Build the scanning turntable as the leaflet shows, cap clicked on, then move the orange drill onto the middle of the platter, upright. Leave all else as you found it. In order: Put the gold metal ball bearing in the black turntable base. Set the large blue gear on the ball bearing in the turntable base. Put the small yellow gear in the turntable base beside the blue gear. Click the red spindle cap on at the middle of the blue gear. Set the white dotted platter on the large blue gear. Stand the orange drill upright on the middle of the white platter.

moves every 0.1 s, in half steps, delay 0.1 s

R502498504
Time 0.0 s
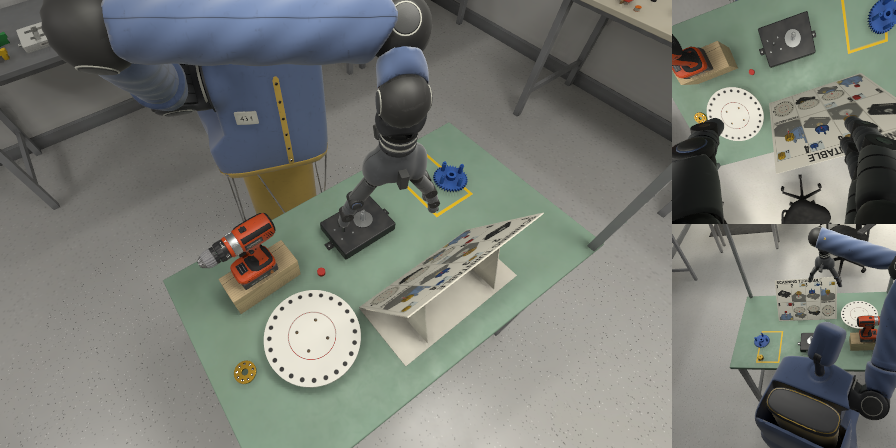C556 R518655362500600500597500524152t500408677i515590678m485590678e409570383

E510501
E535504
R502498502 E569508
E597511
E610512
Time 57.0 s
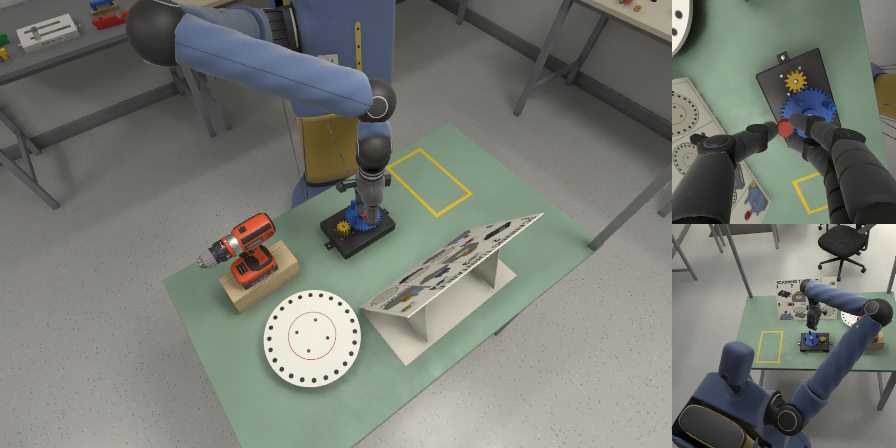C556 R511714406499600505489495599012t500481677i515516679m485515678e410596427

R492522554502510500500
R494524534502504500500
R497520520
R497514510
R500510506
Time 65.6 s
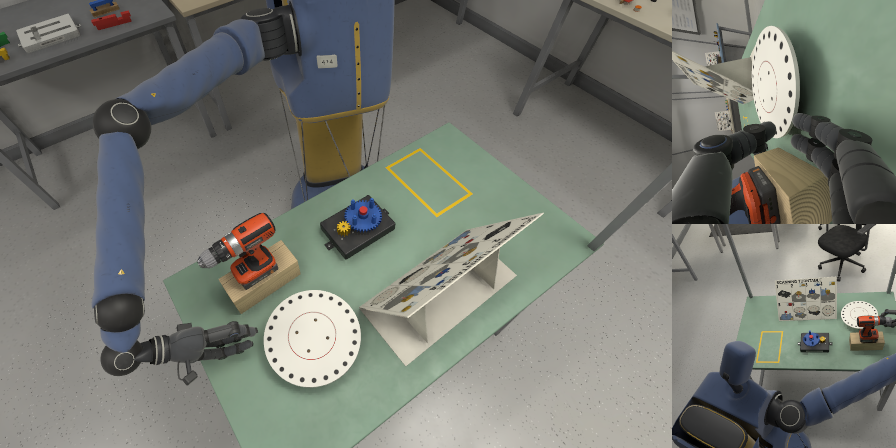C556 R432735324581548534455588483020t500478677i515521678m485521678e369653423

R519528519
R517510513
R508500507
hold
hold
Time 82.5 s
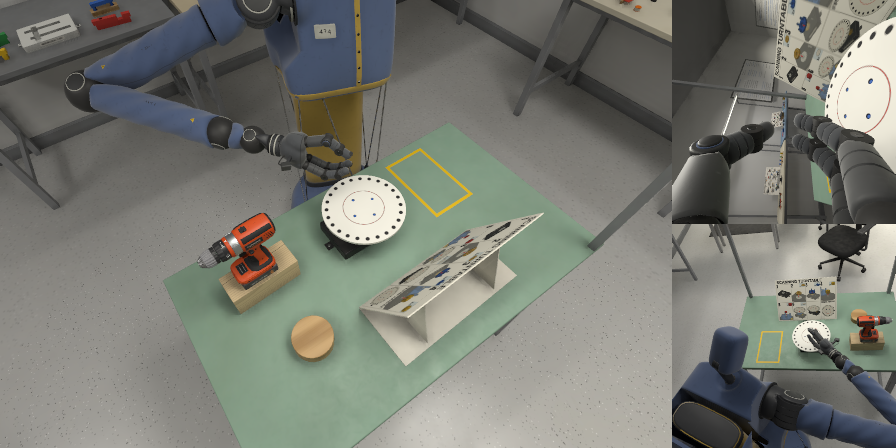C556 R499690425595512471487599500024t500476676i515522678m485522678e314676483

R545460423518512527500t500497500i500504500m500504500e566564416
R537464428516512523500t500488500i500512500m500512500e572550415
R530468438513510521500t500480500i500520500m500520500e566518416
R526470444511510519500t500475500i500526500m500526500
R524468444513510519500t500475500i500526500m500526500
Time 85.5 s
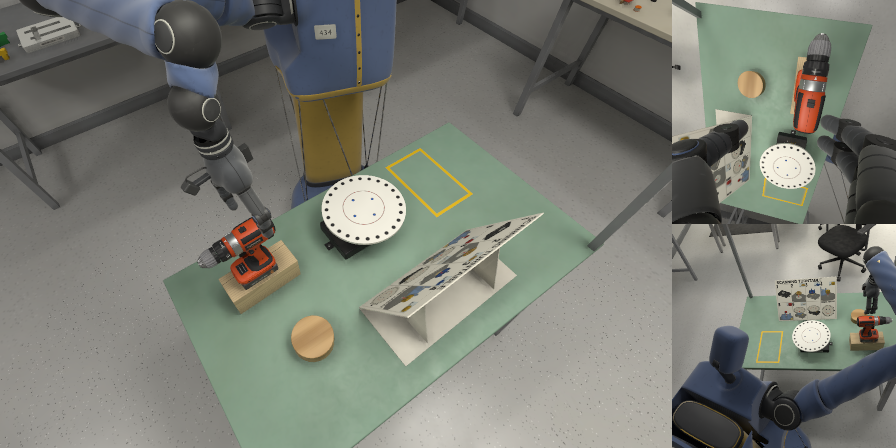C556 R443661365507600496438508578094t500441676i515558678m485558678e361575447

R451544513509506517500e531454510
R473536508e512484503
R492522505e500504496
R500510504
R504500504
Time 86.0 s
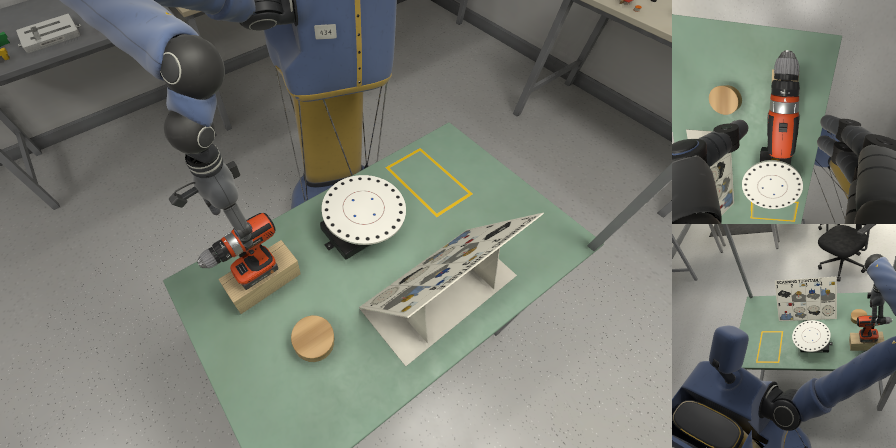C556 R435670366500600500440500580094t500441676i515558678m485558678e364570449

hold
hold
hold
R504520502
R504542502
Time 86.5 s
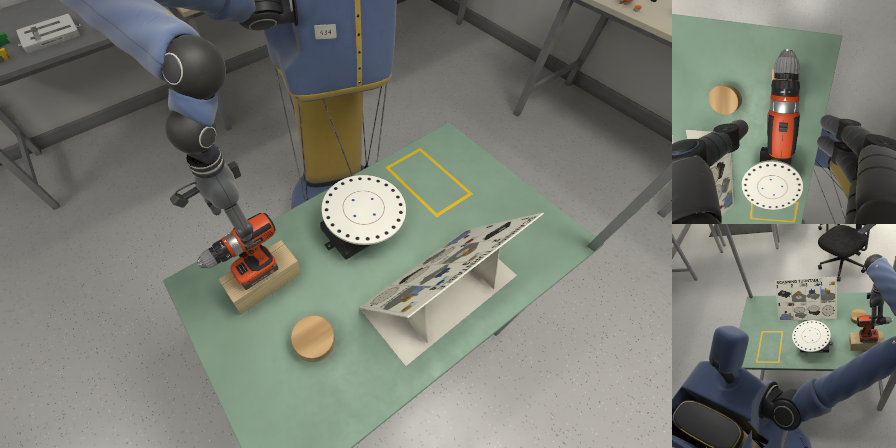C556 R435674366500600500440500580094t500441676i515558678m485558678e364571448

R504548502
R504544504
R504542506
R502540506
R502536504e499518490
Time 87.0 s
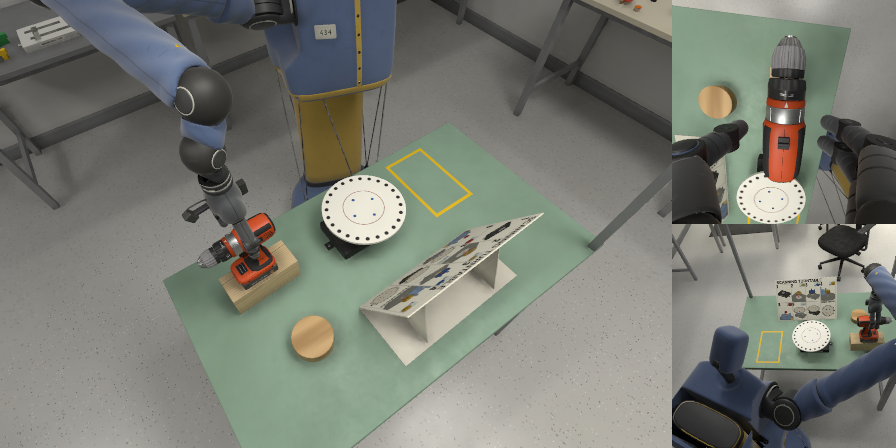C556 R436685367500600500440500580094t500441676i515558678m485558678e362577445

R502528502
R502514502
R502504502
hold
hold
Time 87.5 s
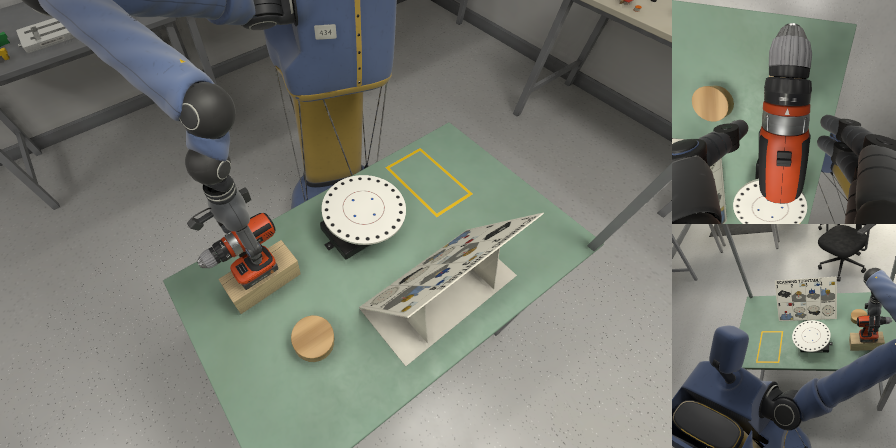C556 R436690367500600500440500580094t500441676i515558678m485558678e362579444

hold
Rt500506500i500495500m500495500
hold
Ri500495500m500495500
Rt500505500i500495500m500495500
Rt500505500i500495500m500495500
Rt500505500i500495500m500495500
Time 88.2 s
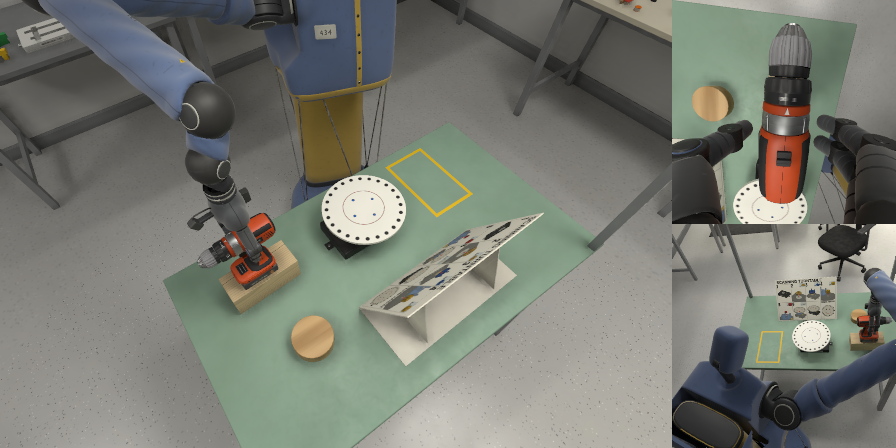C556 R436690367500600500440500580078t500450676i515550678m485550678e362579444

Rt500505500i500495500m500495500
Rt500505500i500495500m500495500
Rt500505500i500495500m500495500
Rt500505500i500495500m500495500
Rt500505500i500495500m500495500
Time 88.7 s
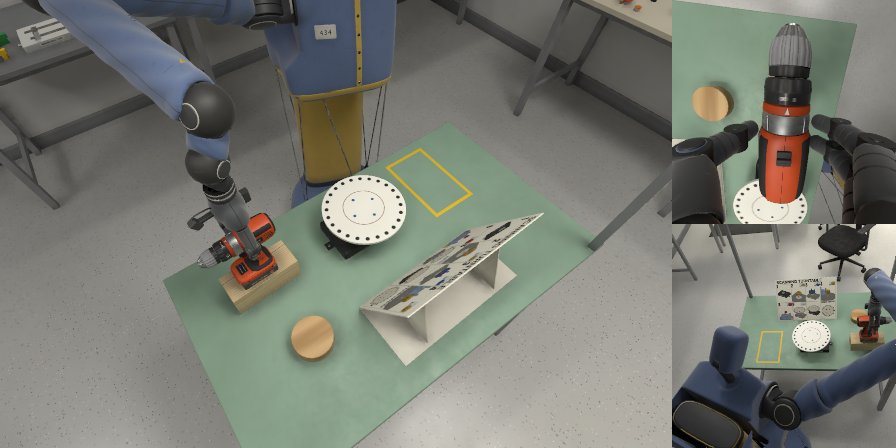C556 R436690367500600500440500580064t500457676i515543678m485543678e362579444

Rt500505500i500495500m500495500
Rt500505500i500495500m500495500
Rt500504500i500495500m500495500
Rt500505500i500495500m500495500
Rt500504500i500495500m500495500
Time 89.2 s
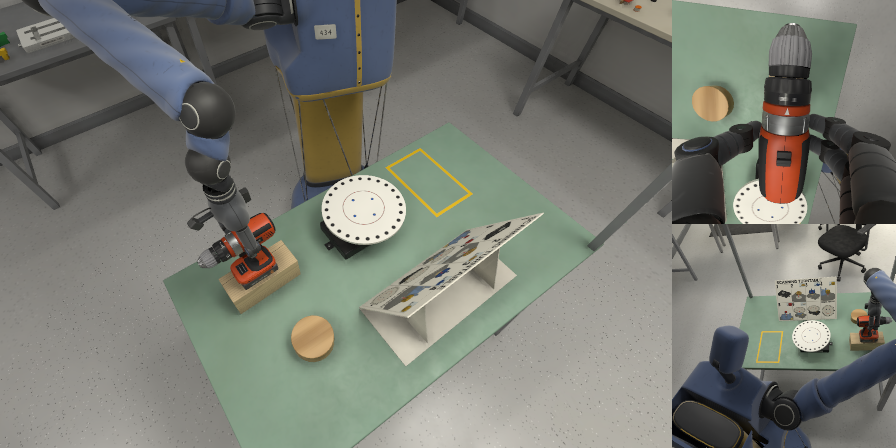C556 R436690367500600500440500580053t500462676i515537678m485537678e362579444

Rt500501500i500495500m500495500
Rt500499500i500495500m500499500
Ri500499500
Rt500510498i500494499m500493499
R502490502t500520495i500488497m500485497
R502476502t500527491i500481494m500479494
R502462502
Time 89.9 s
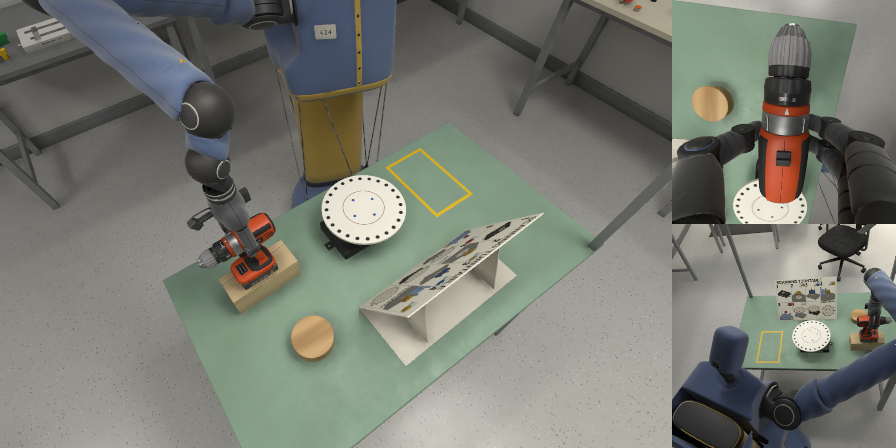C556 R436689366500600500440500580047t500465676i515533678m485535678e362578444

R504452504t500526491i500480494m500478494
R504454506
R504470504
R502486502
hold
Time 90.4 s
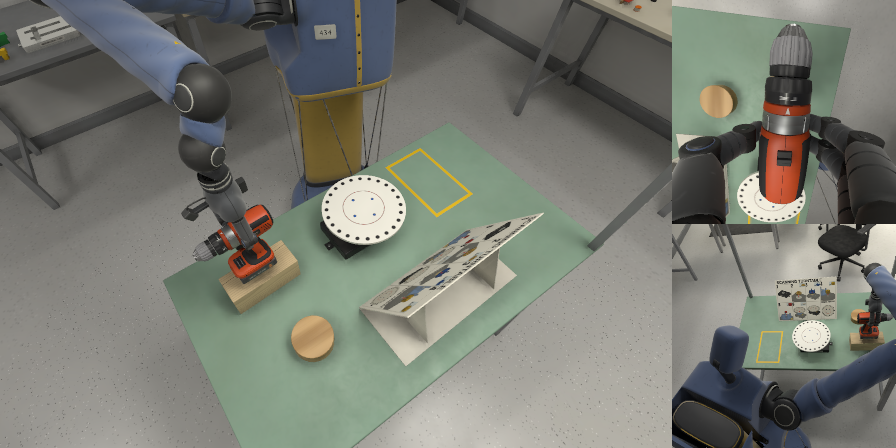C556 R436682367500600499440500580046t500466676i515533678m485534678e362575446

R502492502
hold
hold
hold
R517476513
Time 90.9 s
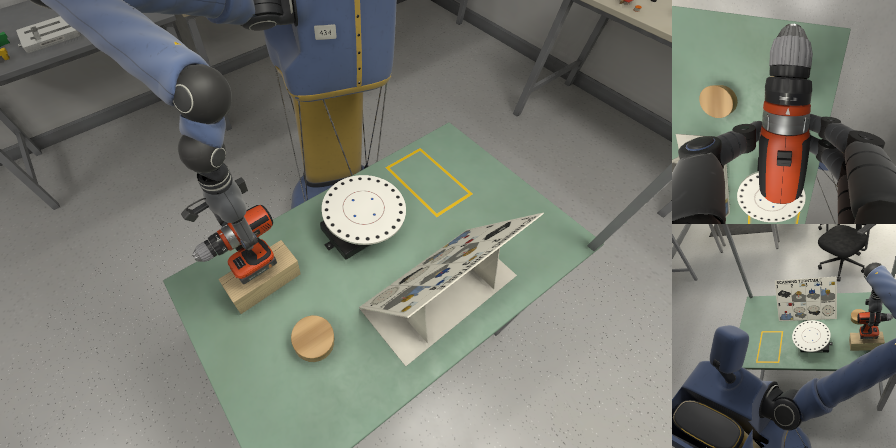C556 R436682367500600500440500580046t500466676i515533678m485534678e362575446

R536462525500496500500
R557458538500484500500e526476498
R571464549500474502500e530472498
R580468556500468500500e532476496
R582474558500466500500e532480494
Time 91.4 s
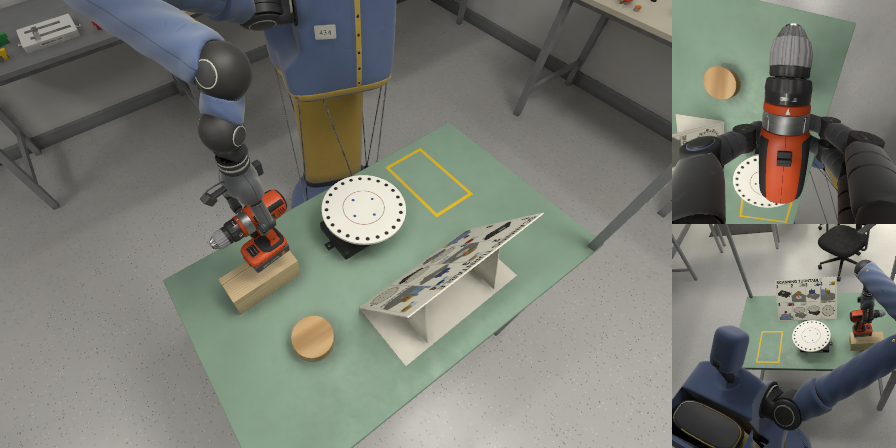C556 R449675375499600499429500571046t500466676i515533678m485534678e369569446

R578478558500466500500e533482492
R580480556500466498500e537480493
R582482556502466498500e541480491
R586484556502466498500e545482489
R586486558500466498500e545484489
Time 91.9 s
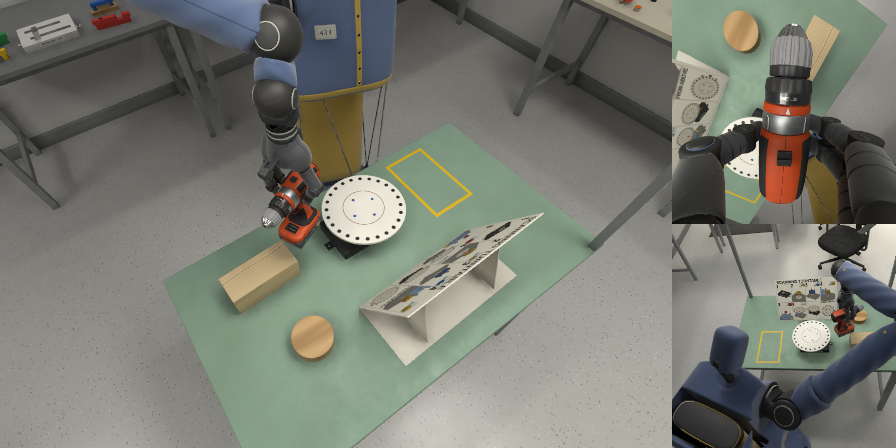C556 R474671392500600500409500541046t500466676i515533678m485534678e380562445

R584488560500466500500e547484487
R582492558500466500500e549486487
R582498554500466498500e551490486
R580504554500466498500e551494484
R580510554500466498500e553496482
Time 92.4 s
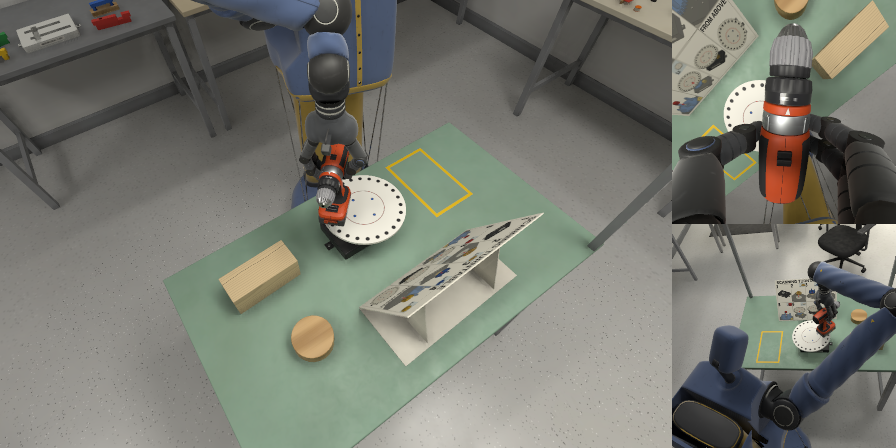C556 R496672407500600499400500510046t500466676i515533678m485534678e395557441

R571524551500470498500e552504480
R559532542500476498500e544512477
R536534529e528520478
R517528513500496498500e511520483
R506512504e501514490
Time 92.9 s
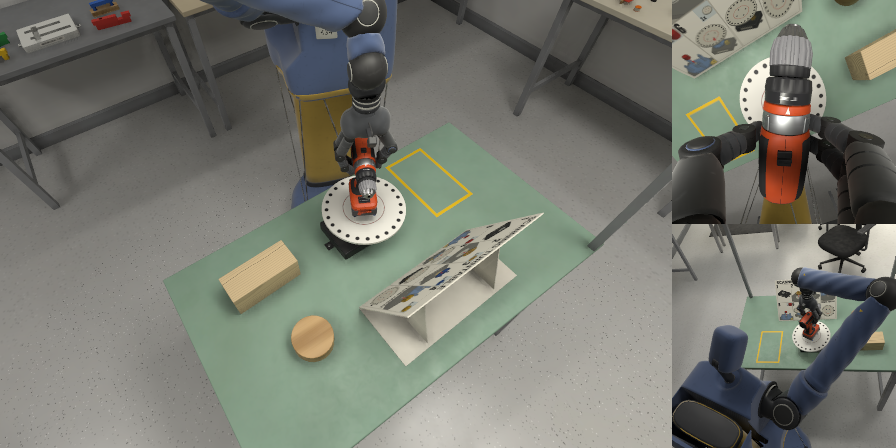C556 R509682416501600499400500492046t500466676i515533678m485534678e406560436

R502498502e498508496
R502492504e498504498
Re498502498
hold
hold
